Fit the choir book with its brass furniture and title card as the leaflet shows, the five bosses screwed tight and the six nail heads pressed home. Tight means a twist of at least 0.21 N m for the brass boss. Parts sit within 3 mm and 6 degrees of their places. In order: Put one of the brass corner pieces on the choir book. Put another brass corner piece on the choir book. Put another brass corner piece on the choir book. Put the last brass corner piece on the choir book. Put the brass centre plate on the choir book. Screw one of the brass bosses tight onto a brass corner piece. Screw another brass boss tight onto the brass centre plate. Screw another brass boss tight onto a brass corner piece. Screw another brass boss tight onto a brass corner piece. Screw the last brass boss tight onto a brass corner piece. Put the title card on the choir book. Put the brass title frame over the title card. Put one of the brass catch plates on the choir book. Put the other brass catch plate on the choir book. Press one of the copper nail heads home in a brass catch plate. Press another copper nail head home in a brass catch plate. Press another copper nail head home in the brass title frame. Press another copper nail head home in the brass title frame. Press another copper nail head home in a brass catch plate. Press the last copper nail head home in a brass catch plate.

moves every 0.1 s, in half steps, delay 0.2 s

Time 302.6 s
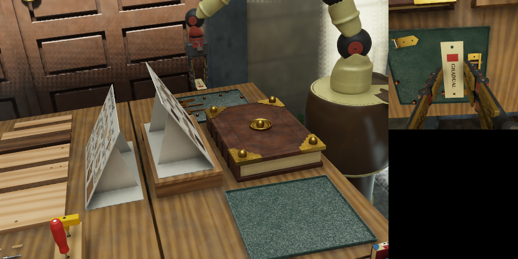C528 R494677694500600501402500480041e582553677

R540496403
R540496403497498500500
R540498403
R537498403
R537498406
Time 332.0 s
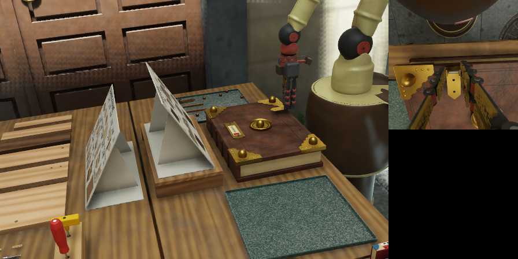C528 R581687648500600500521500402029e642534662

hold
R501498502
hold
hold
R501498502
hold
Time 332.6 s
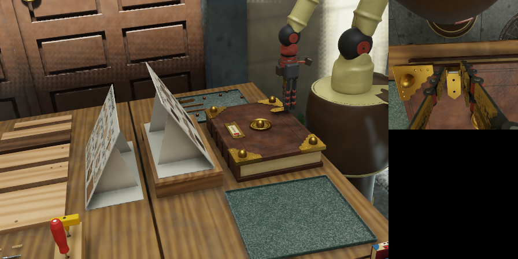C528 R581688648500600500521500402029e641534662

R501502502
R501502502
R501504502
R500502503
R500502503
R500500503
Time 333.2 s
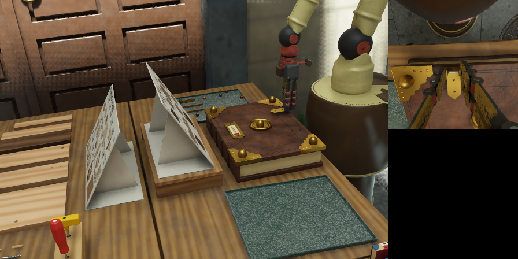C528 R581689648500600500521500402029e639534661

hold
hold
hold
R501500502
R501504502
R501504502
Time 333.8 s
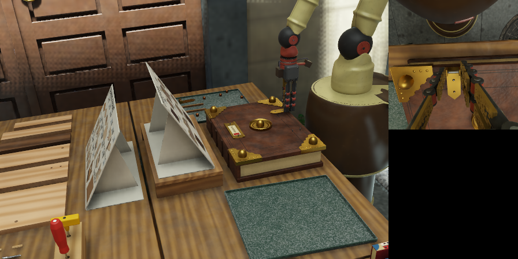C528 R581690648500600500521500402029e639535661

R501502502
R501500502
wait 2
R503500503500500500514
R503500503500500500513
hold
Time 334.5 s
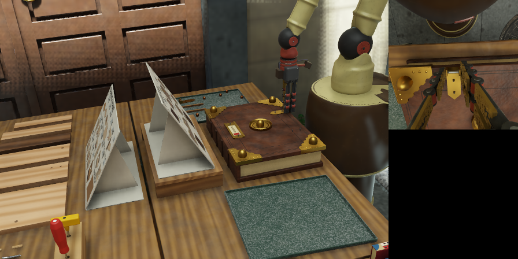C528 R581691648500600500521500402029e638535661

hold
hold
R501496502
hold
hold
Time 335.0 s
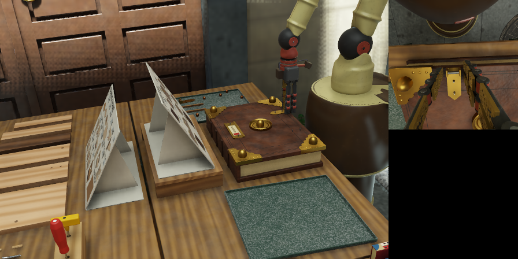C528 R581691649500600500521500402042e637535661

hold
R500474500
R498448501
R481432515
R465436533
R442458552
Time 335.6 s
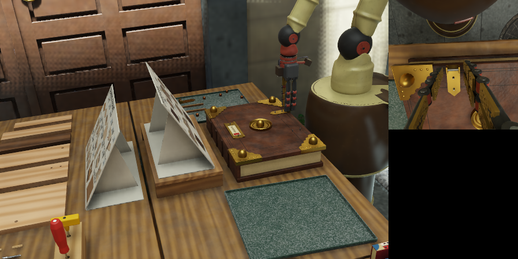C528 R580685649499600500522500402042e645533663

R429482565502498499500
R421498574
R420502576
R423502576501498502500
R427500575501496502500
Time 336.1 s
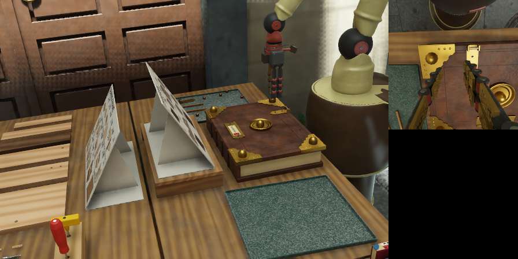C528 R564678662500600499522499403042e634533664

R427498575
R427500575
R424502572503498500500
R423504570503496500500
R419506568
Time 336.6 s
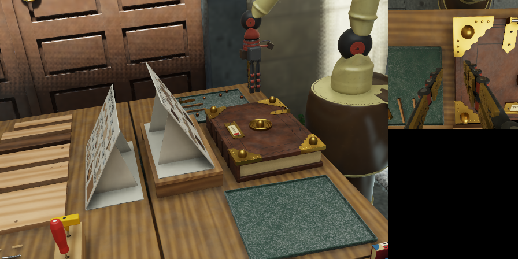C528 R545678681500600499524499403042e617537670

R418508567503498503500
R417510562503498503500
R419512558
R420514554501498502500
R418514554501496502500
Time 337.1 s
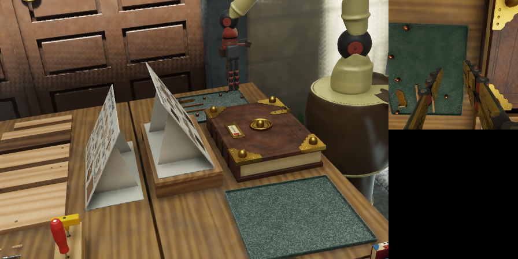C528 R522681699501600499527499404042e599544678

R419514553
R418514551
R416512553503498503500
R415512551
R415514551500496503500
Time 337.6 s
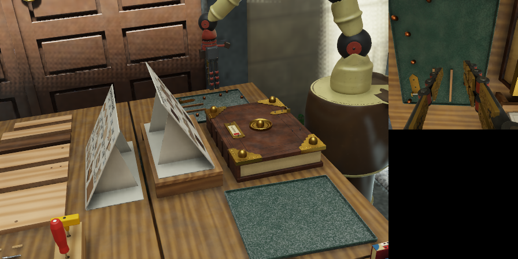C528 R500686713501600499529499404042e582556686

R415518551
R415516554501498502500
R418516554
R427522546
R439532539
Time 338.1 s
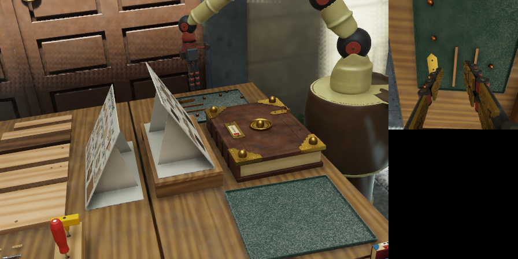C528 R480690725501600499531499405042e566573694

R457538527
R474536519
R489522509
hold
hold
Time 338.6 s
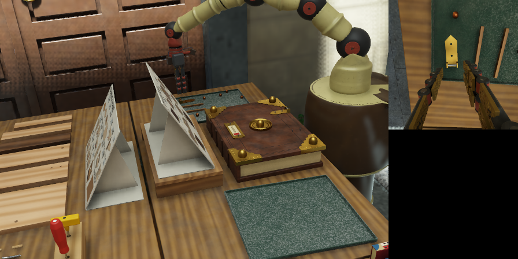C528 R467699733501600499531499405042e557587699

hold
hold
hold
hold
R505496496
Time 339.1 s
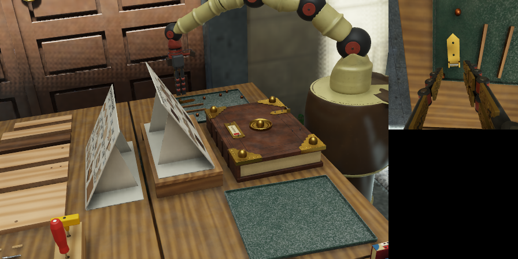C528 R467699733500600500531500405042e557587699

hold
hold
hold
R503512500
R503526497
R503538497
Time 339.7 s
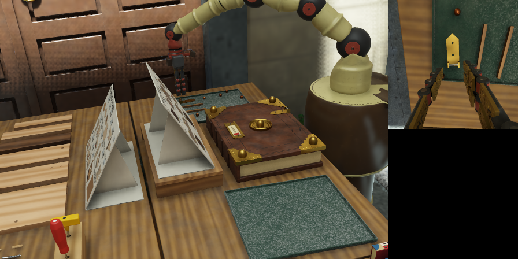C528 R467700733500600500531500405042e557587699

R502536499
R503534497
R503530497
R503518497
hold
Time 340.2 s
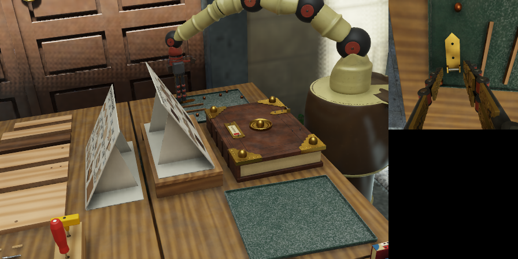C528 R467710733500600500531500405042e555593699

hold
hold
hold
hold
R502496499500498500478
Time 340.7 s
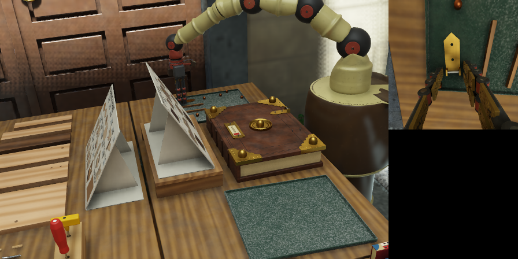C528 R467711732500600500531500405042e555593699

hold
hold
hold
hold
hold
hold
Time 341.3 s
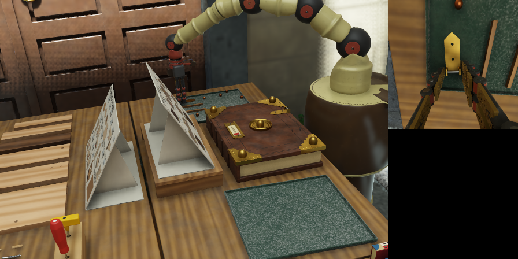C528 R467711732500600500532500405030e555593699

hold
hold
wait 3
R504494499
hold
hold
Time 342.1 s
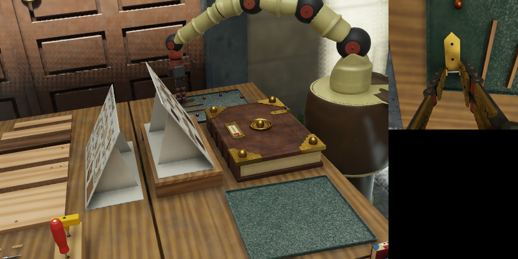C528 R467711732500600500532500405029e555593699

hold
R503474500
R504452502
R503428500
R506422498
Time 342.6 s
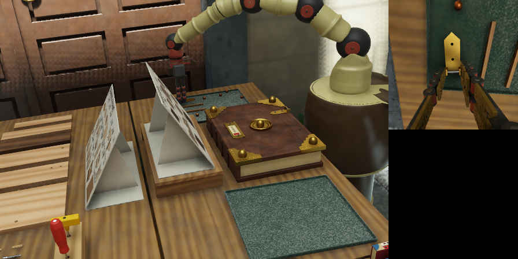C528 R467705733500600500532500405029e556590699

R503414495500492500500
R502412496500480500500
R502410496500470500500
R509416495500464500500
R526434479500462500500
